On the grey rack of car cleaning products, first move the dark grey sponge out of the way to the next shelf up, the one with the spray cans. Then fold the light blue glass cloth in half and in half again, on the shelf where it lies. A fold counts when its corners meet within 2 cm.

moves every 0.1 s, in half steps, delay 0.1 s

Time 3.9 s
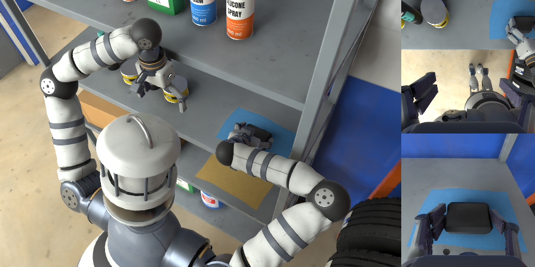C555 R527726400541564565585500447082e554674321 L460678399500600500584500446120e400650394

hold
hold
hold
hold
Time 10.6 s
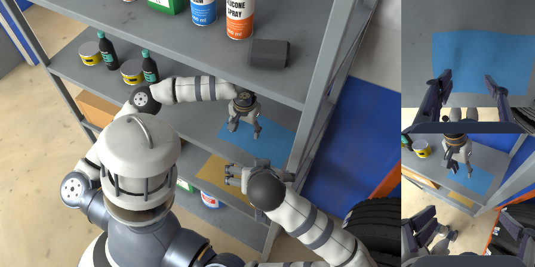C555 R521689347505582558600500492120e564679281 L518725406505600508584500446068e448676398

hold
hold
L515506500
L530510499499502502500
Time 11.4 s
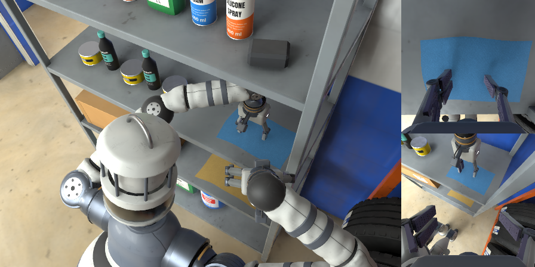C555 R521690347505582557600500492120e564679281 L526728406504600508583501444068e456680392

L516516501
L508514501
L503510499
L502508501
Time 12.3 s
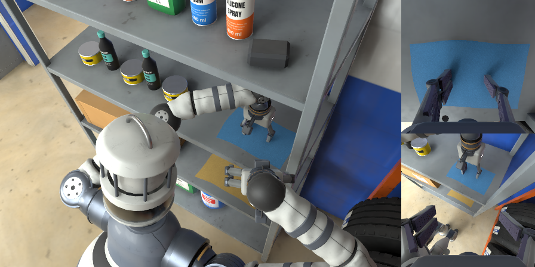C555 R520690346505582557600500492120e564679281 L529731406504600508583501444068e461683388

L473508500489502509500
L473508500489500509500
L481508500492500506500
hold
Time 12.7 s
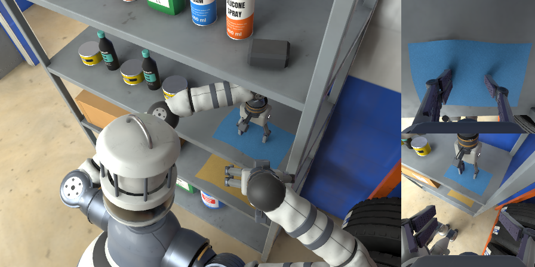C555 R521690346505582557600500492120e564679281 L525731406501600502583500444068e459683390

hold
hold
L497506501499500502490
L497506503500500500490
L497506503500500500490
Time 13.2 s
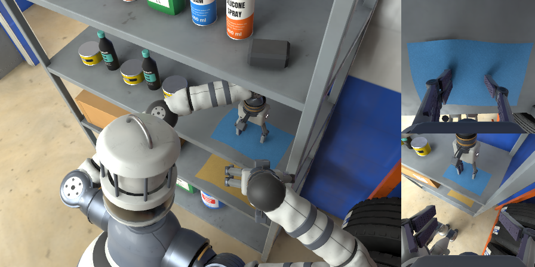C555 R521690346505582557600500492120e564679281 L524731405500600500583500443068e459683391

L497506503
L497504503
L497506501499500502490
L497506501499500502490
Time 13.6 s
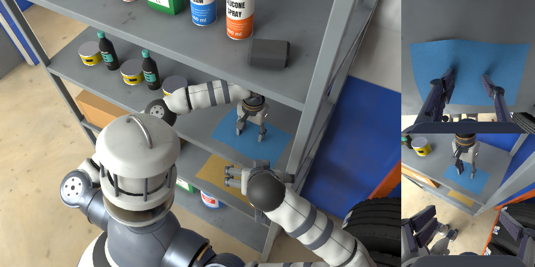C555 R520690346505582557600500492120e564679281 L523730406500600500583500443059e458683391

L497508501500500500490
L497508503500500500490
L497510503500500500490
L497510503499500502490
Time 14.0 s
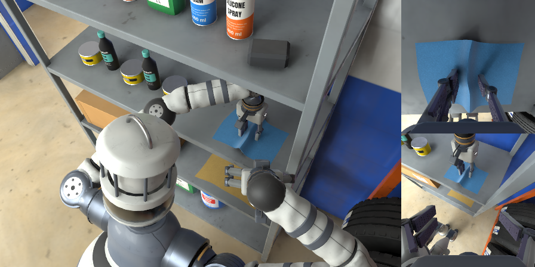C555 R520690346505582557600500492120e564679281 L523730406500600500583500444040e457682392

L497510503499500502490
L497510503500500500490
L497508503500500500490
L497508503500500500490
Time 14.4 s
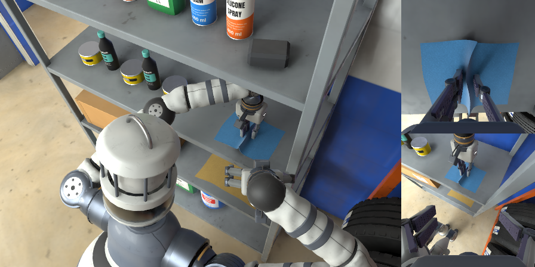C555 R521690346505582557600500492120e564679281 L522730407500600500583500444021e457682393

L497508501499500502493
L497506501499500502495
hold
hold
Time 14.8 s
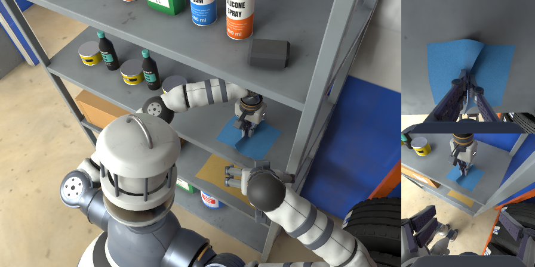C555 R521690346505582557600500492120e564679281 L522731407500600500583500444003e456682393

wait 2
L499492502497500495500
L502478501494498487500
R500500500 L506464500489494482500
L511458497486492477500
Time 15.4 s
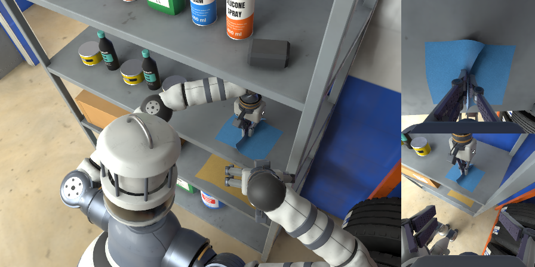C555 R521690347505582557600500492120e564679281 L522729407503600498583497444003e454681395

L518458497484490472500e467494531
L521460499483486469500
L524460497481484467500
L527462496481484467500
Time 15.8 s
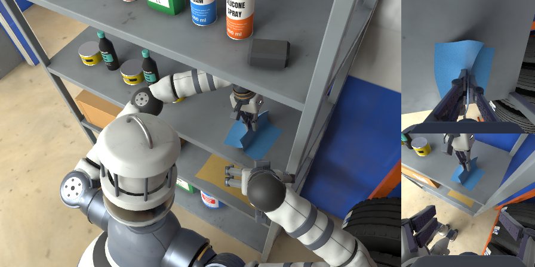C555 R521690346505582557600500492120e564679281 L525721407521597490584477451003e448679400

L533462494481484467500
L540464492484482465500
L550464489486480466500
L559464485486480466500
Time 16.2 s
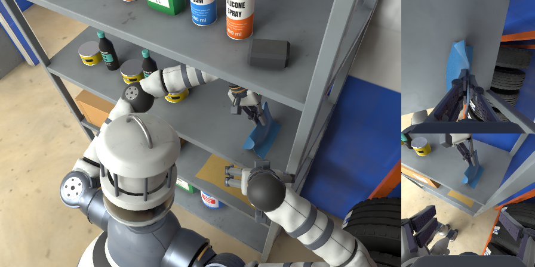C555 R521690346505582557600500492120e564679281 L530714406541590483582456463003e441678405

L564466485488482467500
L561468486490482467500e503510505
L545474489491486474500
L530482493495490482500
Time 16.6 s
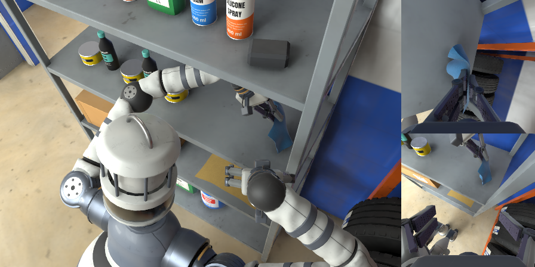C555 R521690346505582557600500492120e564679281 L541707403561577483574436478003e441679405

L516492497497494491500
hold
hold
hold
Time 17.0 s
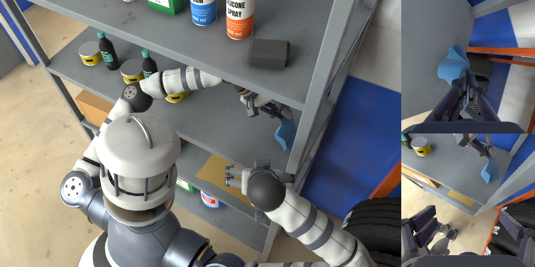C555 R521690346505582557600500492120e564679281 L547704402570570484568428485003e441680406

hold
hold
hold
hold
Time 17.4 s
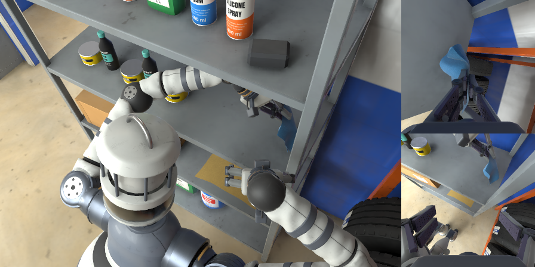C555 R521690346505582557600500492120e564679281 L547704402570569484568428485003e441680406

hold
hold
L489510503501500498500
L475522507499500496500
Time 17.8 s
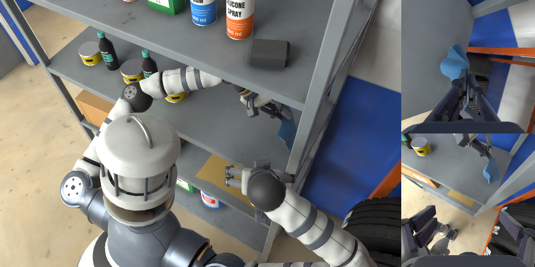C555 R521690346505582557600500492120e564679281 L547704402570569484568428485003e441680406

L461530511498500493500
L452532512498500493500
L446532512499502491500
L444530511497502491500e430526534
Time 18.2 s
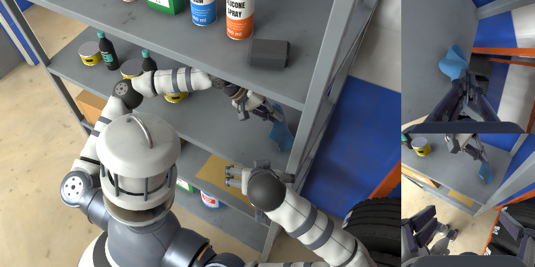C555 R521690347505582557600500492120e564679281 L540709404573566484565425485003e431682412

L443528513495502488500e429532532
L445526514495500488500e433534527
L447530514497500489500
L450530511495502488500
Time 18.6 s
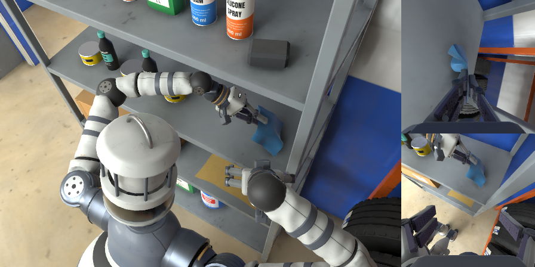C555 R521690346505582557600500492120e564679281 L529715406578560483559420487003e417687418

L453534510496502486500
L455536511496500486500
L456536511496500486500
L459534510495502488500
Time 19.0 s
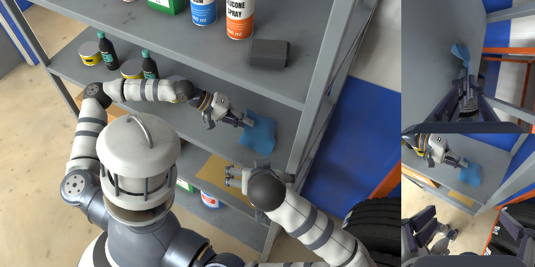C555 R521690346505582557600500492120e564679281 L521720408583553482552415488003e404694420

L459532510497502489500
L462528509497500489500
L464522507
L468516507499500496500
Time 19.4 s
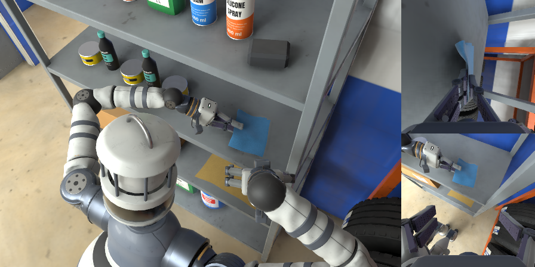C555 R521690346505582557600500492120e564679281 L512727410588544481543410490003e394701421

L477510505499502497500
L484506503498502499512
hold
L497498501500500500500
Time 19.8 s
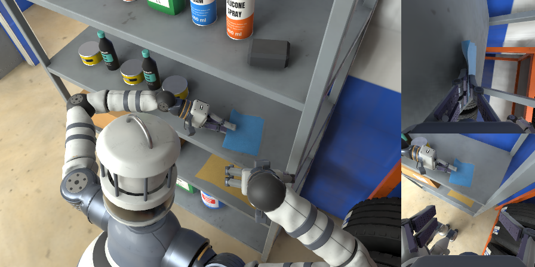C555 R521690346505582557600500492120e564679281 L506730411589542480541409491003e388704420

hold
hold
hold
L498502499501500503500e500504500
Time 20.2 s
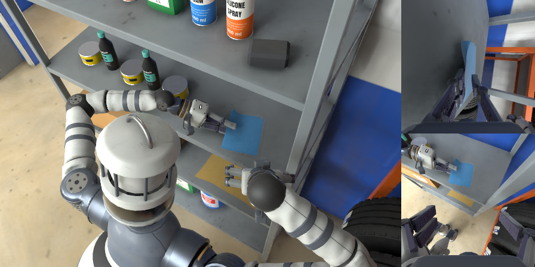C555 R521690346505582557600500492120e564679281 L506729411589542480541409491014e388704420

L491500501503500511500
L484498503505500523505
L475494505507500532500
L468494507509500537500
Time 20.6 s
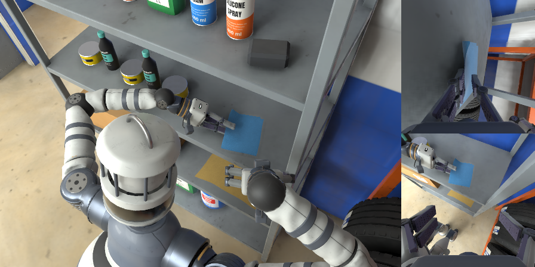C555 R521690347505582557600500492120e564679281 L505729412585548481547413489014e388702420

L459492510509500537500
L452490512510502535500
L456484511509506532500
L468476509511512531500
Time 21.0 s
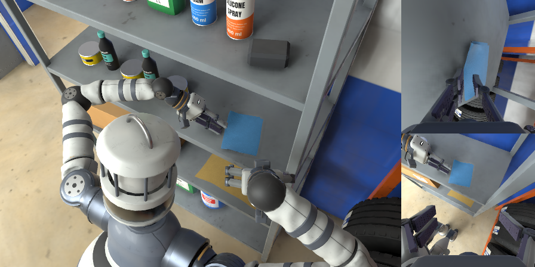C555 R521690346505582557600500492120e564679281 L497728413572568484566427484019e388693419

L488470505514520528500
L504468499517526526500e561468501
L520474496517530524500
L530482497520530523500
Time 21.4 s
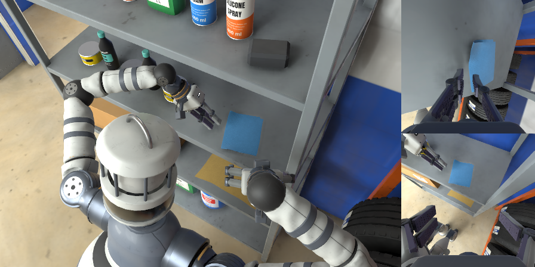C555 R521690346505582557600500492120e564679281 L493722414556581483576442470019e395686418

L539488496522532517500
L541496496524532516500
L544500495524532516500
L543500497524530516500
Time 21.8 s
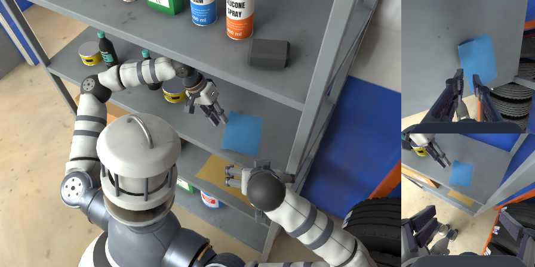C555 R521690346505582557600500492120e564679281 L500720414540590485574458447019e411681417

L545500496525530514500
L543500497525532514500
L543500497525532514500
L543500497525532514500
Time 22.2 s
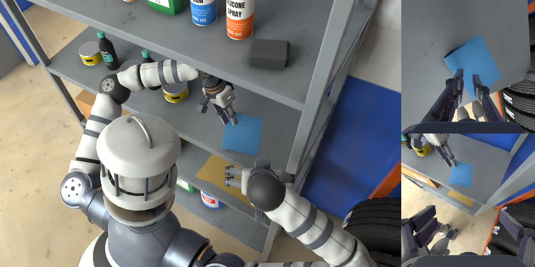C555 R521690346505582557600500492120e564679281 L508720413527596492564476427019e426677412

L541500496523530514500
L539498496521528513500
L530498497518522510500
L521500499513514506500
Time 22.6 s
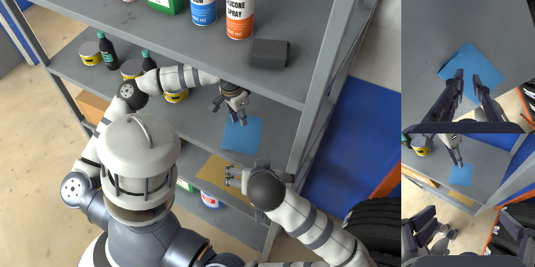C555 R521690346505582557600500492120e564679281 L516720413517599502548494413019e440676404

L510500501508506502500
hold
hold
hold
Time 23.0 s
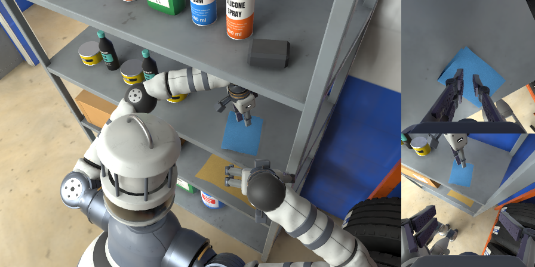C555 R521690346505582557600500492120e564679281 L519720413514599507543500410019e445675400

L495502503499512502506e502510507
L490504505498526506514
L486506510499534508500
L484508510499538508521
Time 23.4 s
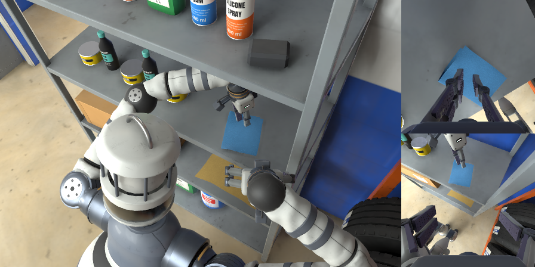C555 R521690346505582557600500492120e564679280 L518720413513599506536501407019e445677401

L484506510499540508500
L484506510499540508523
L484506512499540510500
L482506509499540510507
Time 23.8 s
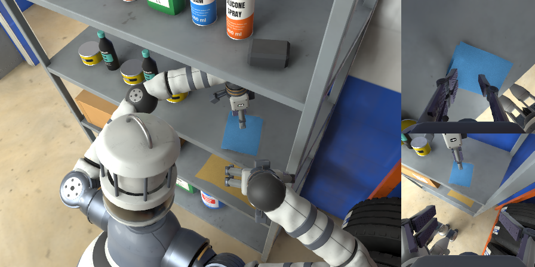C555 R521690346505582557600500492120e564679280 L515721415509600502510501400048e445678402

L482506509499538508500
L482506509499536508503
L485512508499530508500
L487520506500522506500
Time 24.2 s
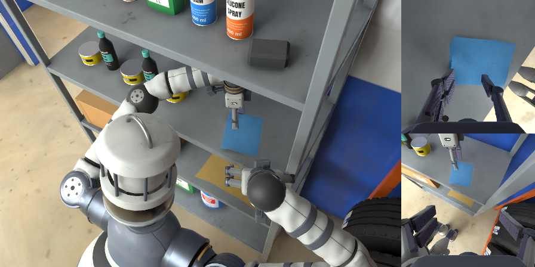C555 R521690346505582557600500492120e564679280 L511722417503600500483500401058e445679402

L488526505e490516518
L488526505500504500500
L488526505
L491522503
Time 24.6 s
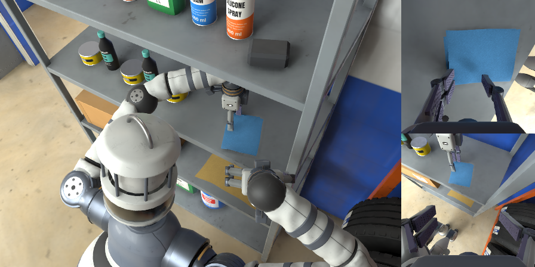C555 R521690347505582557600500492120e564679281 L509727418500600500473500404058e444682405

L493520502
L496514499
L494506492500508500500
L491506482499516502500
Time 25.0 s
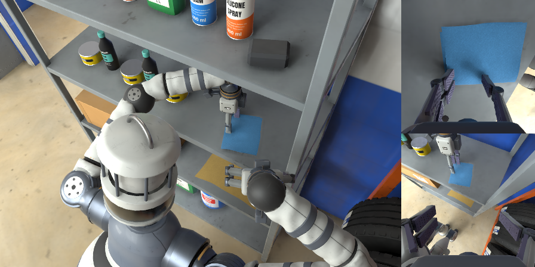C555 R521690346505582557600500492120e564679281 L508730418501600500473500404058e441683407

L488506477499522502500
L489506475497522501500
L489506475497522501500
L487506475497522501500
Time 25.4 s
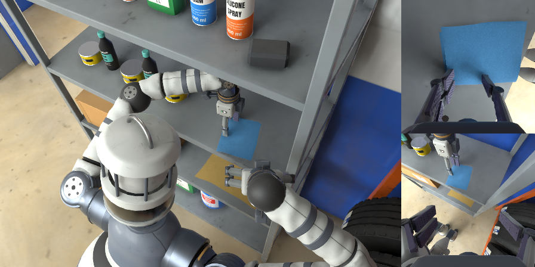C555 R521690346505582557600500492120e564679281 L506730415501600501463501407058e439682408

L488506473497522501500e489504507
L490504474497522501500e494506506
L493494481499516502500e499502502
L498482487501506503496
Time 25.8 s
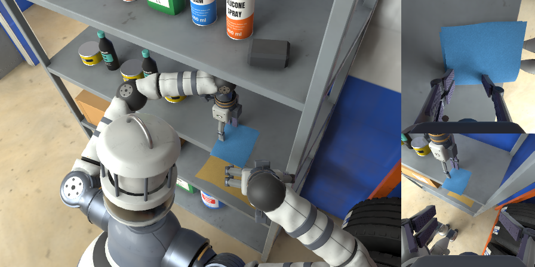C555 R521690346505582557600500492120e564679281 L504730410501600500448501414058e436682409

L501472477505500497497
L505466464511500493494
L505470451514500490500
L509472446516500488496
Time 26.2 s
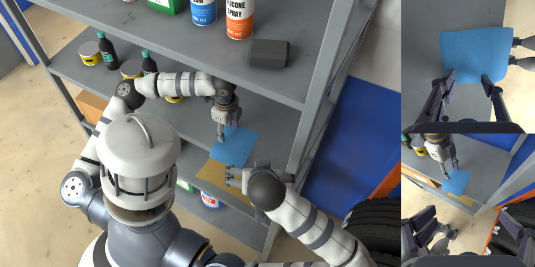C555 R521690346505582557600500492120e564679281 L504726405503600504446505416054e435678408

L506478454514500490500
L505484466511500493500
L501492484
L502498494
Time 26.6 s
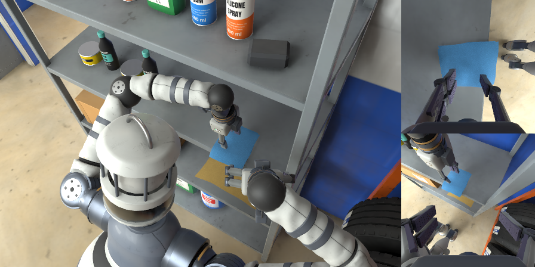C555 R521690346505582557600500492120e564679281 L505721396510598514447517417050e435673406

hold
hold
hold
L495504484508500494500
